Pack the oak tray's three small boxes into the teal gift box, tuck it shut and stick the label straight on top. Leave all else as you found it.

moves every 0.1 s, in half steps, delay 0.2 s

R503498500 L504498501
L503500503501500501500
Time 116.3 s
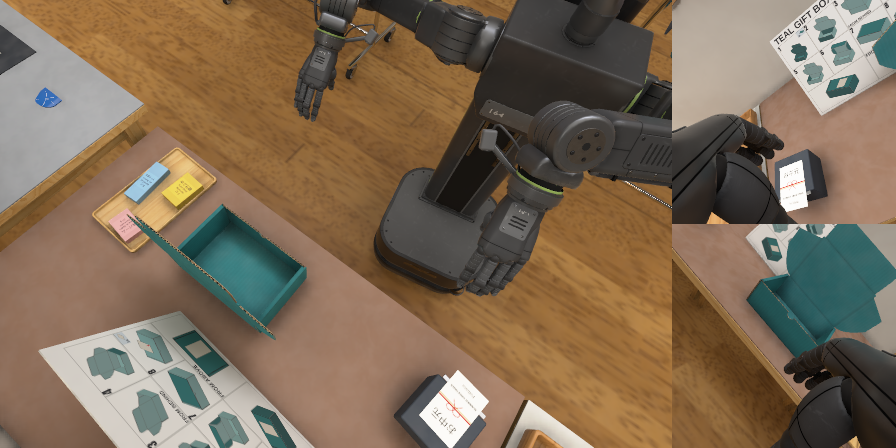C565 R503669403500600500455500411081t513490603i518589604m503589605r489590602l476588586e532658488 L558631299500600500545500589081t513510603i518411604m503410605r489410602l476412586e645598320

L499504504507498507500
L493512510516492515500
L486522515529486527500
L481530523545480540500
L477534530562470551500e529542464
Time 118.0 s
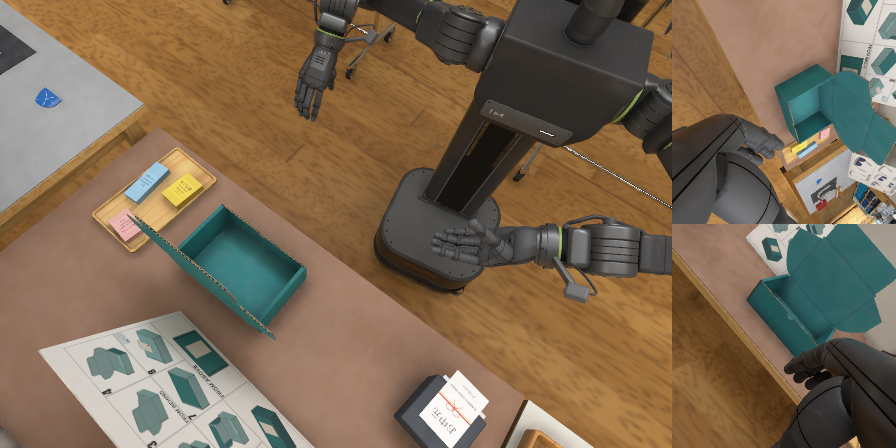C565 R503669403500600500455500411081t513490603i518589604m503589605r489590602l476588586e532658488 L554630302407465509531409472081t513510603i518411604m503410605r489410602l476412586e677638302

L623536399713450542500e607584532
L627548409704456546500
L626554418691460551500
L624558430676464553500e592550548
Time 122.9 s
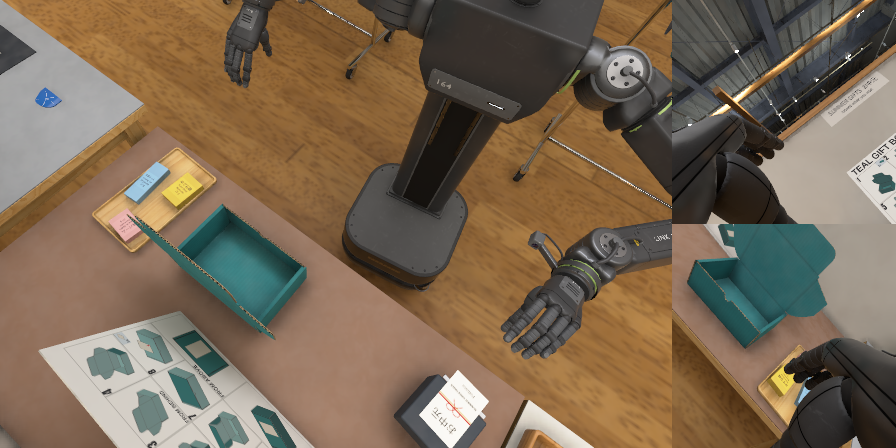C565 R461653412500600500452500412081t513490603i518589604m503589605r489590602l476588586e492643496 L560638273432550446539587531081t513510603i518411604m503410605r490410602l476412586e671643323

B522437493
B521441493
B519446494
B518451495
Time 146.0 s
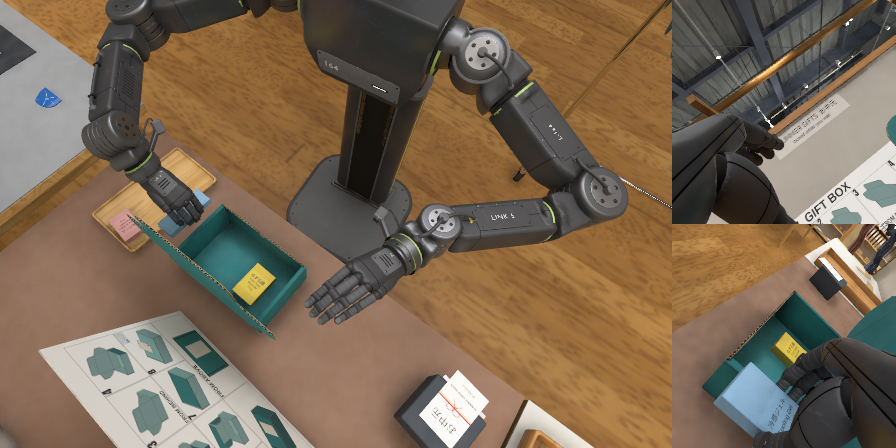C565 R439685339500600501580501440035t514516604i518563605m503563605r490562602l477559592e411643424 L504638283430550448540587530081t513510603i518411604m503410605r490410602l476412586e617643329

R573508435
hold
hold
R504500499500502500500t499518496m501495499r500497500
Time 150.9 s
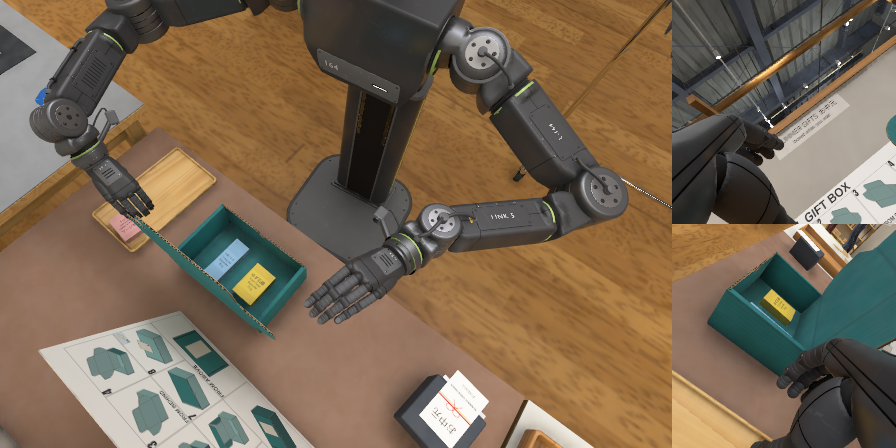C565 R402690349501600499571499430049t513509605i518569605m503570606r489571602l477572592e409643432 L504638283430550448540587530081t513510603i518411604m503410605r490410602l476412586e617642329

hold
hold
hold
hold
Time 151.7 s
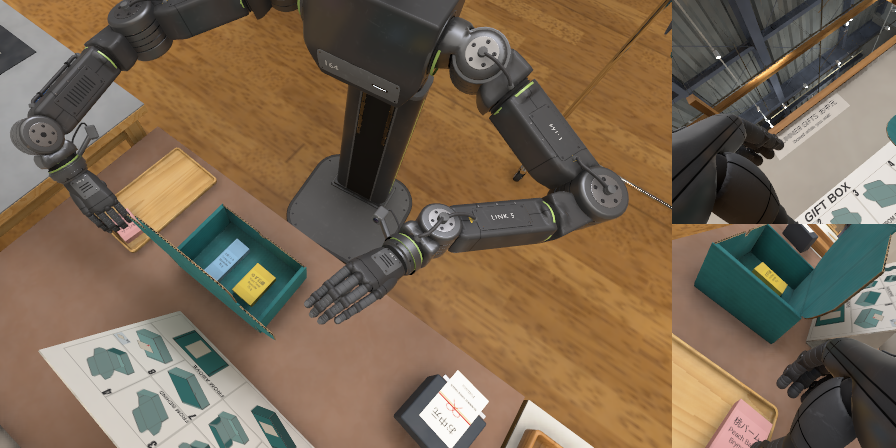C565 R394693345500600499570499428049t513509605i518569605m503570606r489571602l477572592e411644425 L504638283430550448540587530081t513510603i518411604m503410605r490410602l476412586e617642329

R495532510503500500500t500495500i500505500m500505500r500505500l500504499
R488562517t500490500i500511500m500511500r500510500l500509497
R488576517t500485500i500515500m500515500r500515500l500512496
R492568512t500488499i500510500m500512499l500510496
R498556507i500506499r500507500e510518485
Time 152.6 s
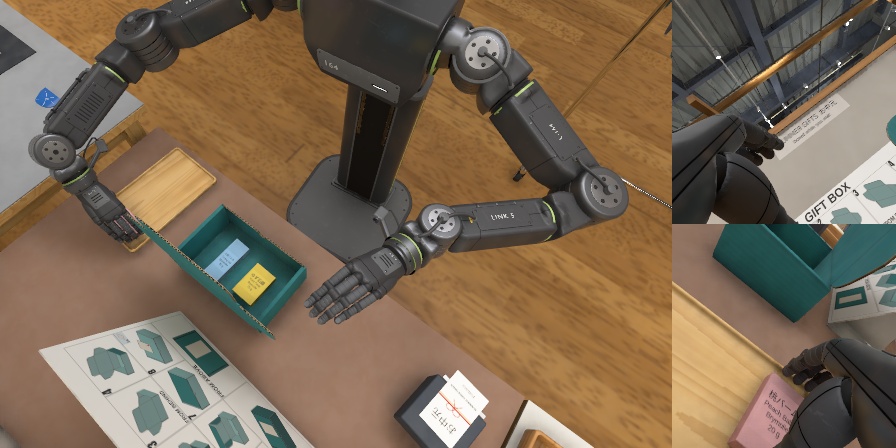C565 R392709347500600500570500428081t513493604i518586605m503587605r489587602l477586587e413650423 L504638283430550448540587530081t513510603i518411604m503410605r490410602l476412586e617642329

hold
R501498504
hold
hold
Rt500506501i500495501m500497500r500497500l500498501
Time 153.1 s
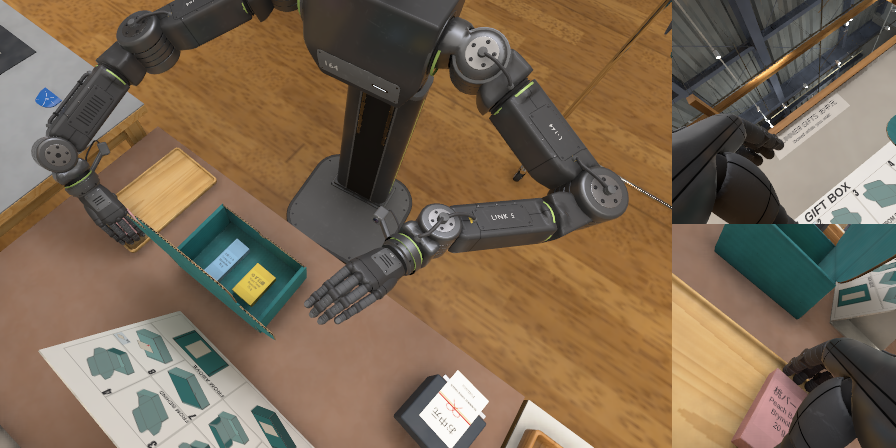C565 R392709347500600500570500428081t513492604i518586605m503587605r489587602l477586587e413650423 L504638283430550448540587530081t513510603i518411604m503410605r490410602l476412586e617642329

Rt500508501i500493501m500495500r500495500l500496502
Ri500493500m500494500r500495500
Rt500505500i500495500m500495500r500495500
Rt499499500i500501500m500495500r500495500l500499501
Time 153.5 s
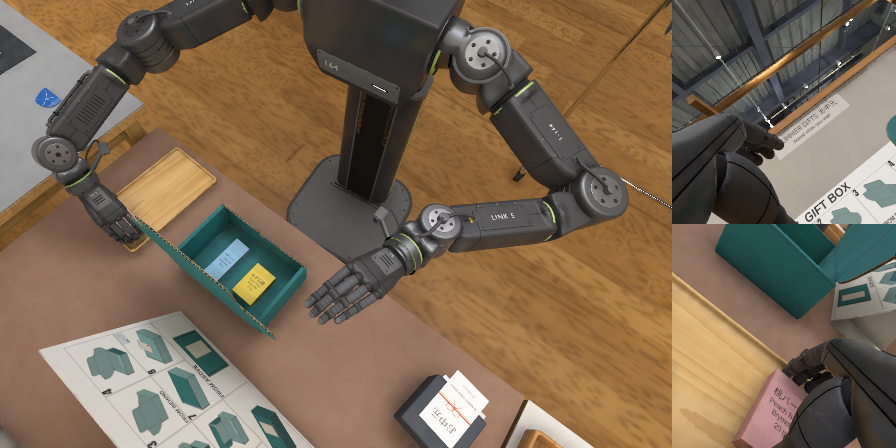C565 R392709348500600500570500428071t513498605i518581606m503583605r489584602l477583588e413650423 L504638283430550448540587530081t513510603i518411604m503410605r490410602l476412586e617642329

Rm500495500r500495500
Rt500501500i500499500m500500501r500495500l500497501
Rt500511500i499494500m500501500r500495500l500494502
Rt500518501i499491501m500497500r500498500
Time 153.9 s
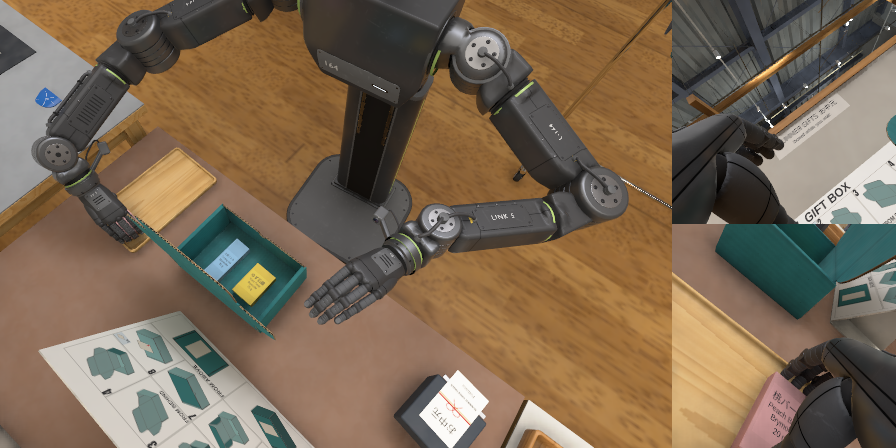C565 R392709348500600501570500428070t513497604i518580605m503578605r489578602l477580590e413650423 L504638283430550448540587530081t513510603i518411604m503410605r490410602l476412586e617642329

Rt500521500i499490501m500495500r500497500
Ri500490501m500495500r501496500
Ri500489501m500495500l500502499
hold
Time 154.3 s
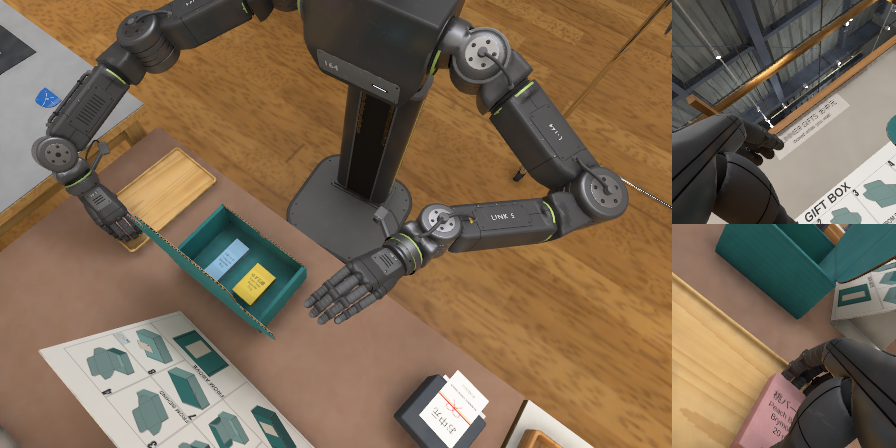C565 R392709348500600500570500428065t513501605i518578606m503579605r489578602l477573592e413650423 L504638283430550448540587530081t513510603i518411604m503410605r490410602l476412586e617642329

R501494501
R501474499i500489500
R504452499
R515436502500506500500
R531432507500514500500
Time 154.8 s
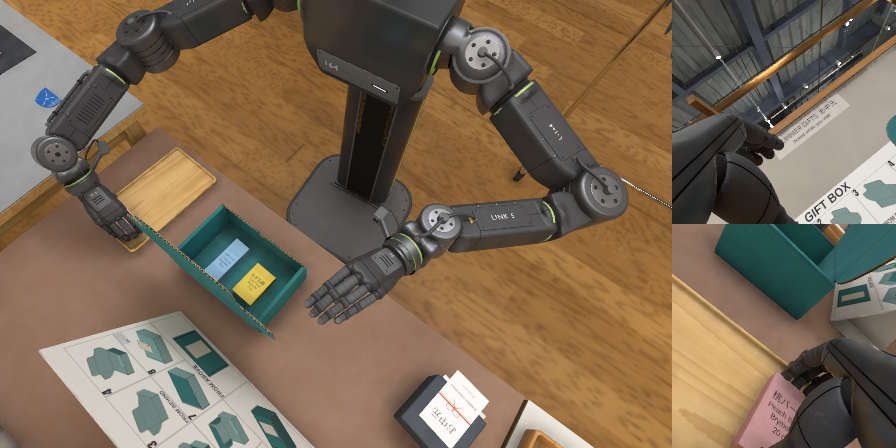C565 R392708347500600500570500428065t513501605i518578606m503579605r489578602l478572592e413649423 L504638283430550448540587530081t513510603i518411604m503410605r490410602l476412586e617642329

R553440513500528500500
R574450518500538500500
R586456519500546500500
R591456516499548499500
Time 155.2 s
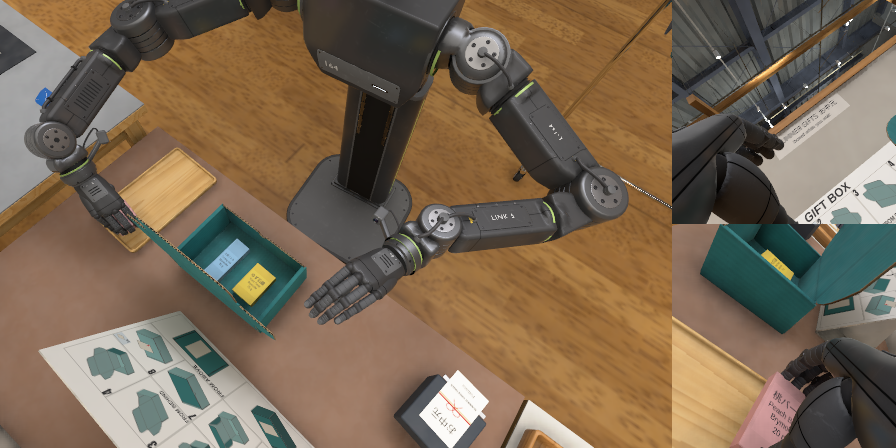C565 R397698348499600501563501422065t513501605i518578605m503579605r489578602l478572592e409645434 L504638283430550448540587530081t513510603i518411604m503410605r490410602l476412586e617643329

R590456509497550497500
R585458503497550497500
R581464496497550497500
R580468489499550499500e497484503
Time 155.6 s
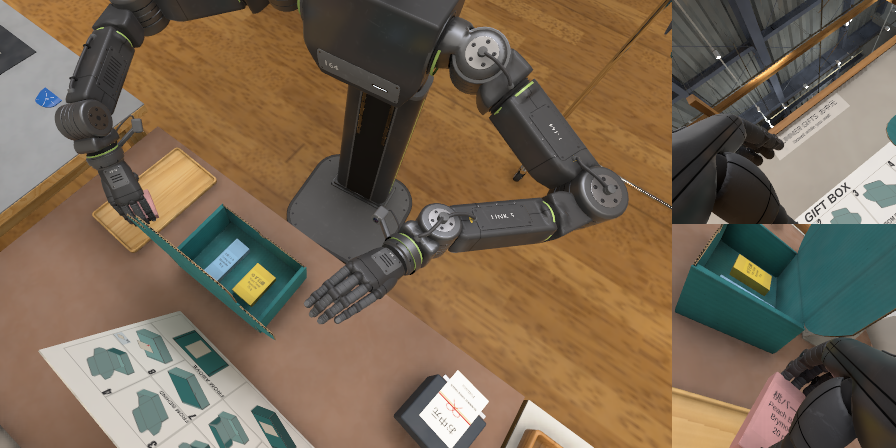C565 R412691350499600501537501407065t513500605i518578605m503579605r489578602l478573592e408641444 L504638283430550448540587530081t513510603i518411604m503410605r490410602l476412586e617643329

R583472478499550499500e498488480
R586474466499550499500
R591480454499550499500t498520500
R594486443499550499500
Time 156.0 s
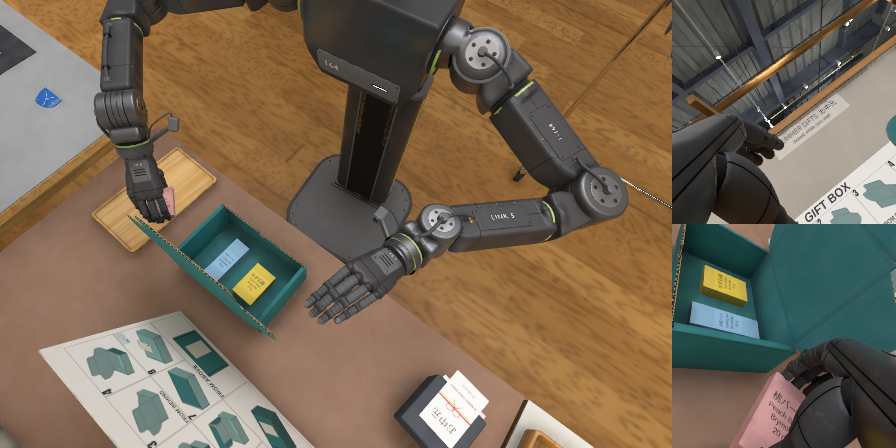C565 R423687348499600501514501401065t513501605i518578605m503579605r489578602l478573592e407639443 L504638283430550448540587530081t513510603i518411604m503410605r490410602l476412586e617643329

R595492431499550499500
R598496423497550500500
R598498417497550500500e542510363
R601500415497550500500t501520500r500495501e554488352
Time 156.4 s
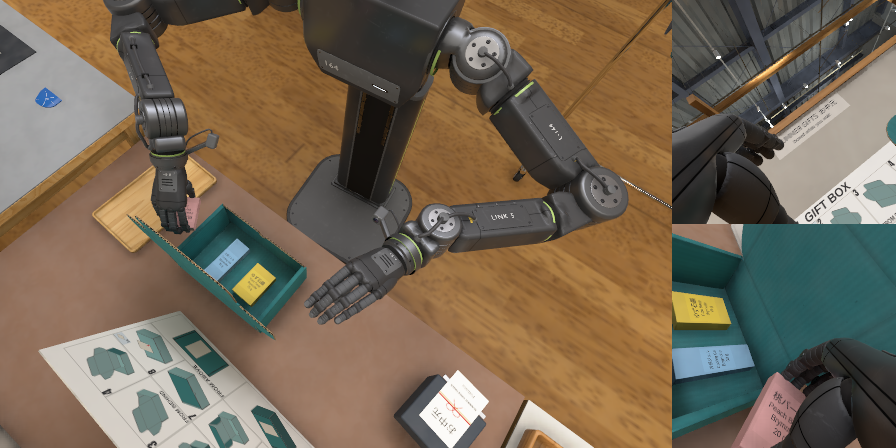C565 R440685337500600501484501401065t512500605i518578605m503579605r489578602l478574592e410642428 L504638283430550448540587530081t513510603i518411604m503410605r490410602l476412586e617643329

R605500413499550501500e564464348
R608500413499550501500e581442343
R605502413499550501500r500497500e596434348
R596502419499548501500e604436365
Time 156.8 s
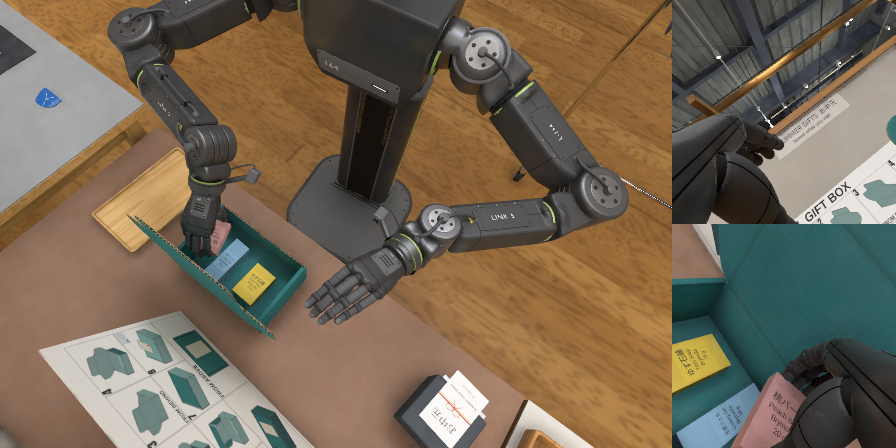C565 R454685325501600501461501408065t513500605i518578605m503578605r489578602l478574592e419639404 L504638283430550448540587530081t513510603i518411604m503410605r490410602l476412586e617643329

R569500442499536501500e583456407
Re551472447
hold
R503498500
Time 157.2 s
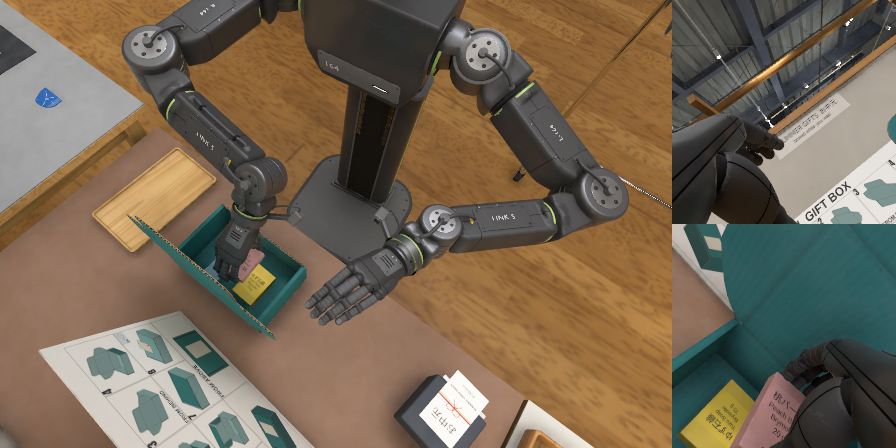C565 R468686312500600501440501420065t513501605i518578605m503579605r489578602l478574592e432631387 L504638283430550448540587530081t513510603i518411604m503410605r490410602l476412586e617642329

hold
hold
R500532503e509500492
R500566503499502501500e513504491
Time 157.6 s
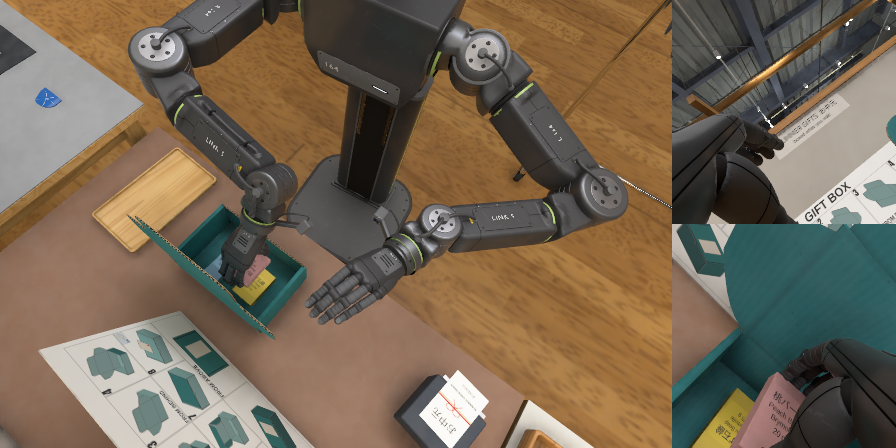C565 R469686312500600501438501421065t513501605i518578605m503579605r489578602l477574592e433630387 L504638283430550448540587530081t513510603i518411604m503410605r490410602l476412586e617643329

R498588504e517510486
R500588503e519520485
R500576503e514526492
R499556501e510526496
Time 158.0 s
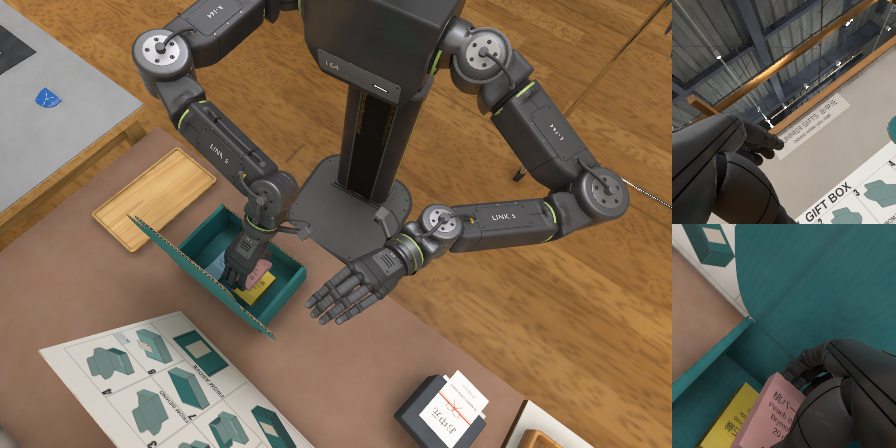C565 R469696312500600500438500422065t513501605i518578605m503579605r489578602l477574592e435631385 L504638283430550448540587530081t513510603i518411604m503410605r490410602l476412586e617642329

R497534503e507516496
Re503514500
hold
hold
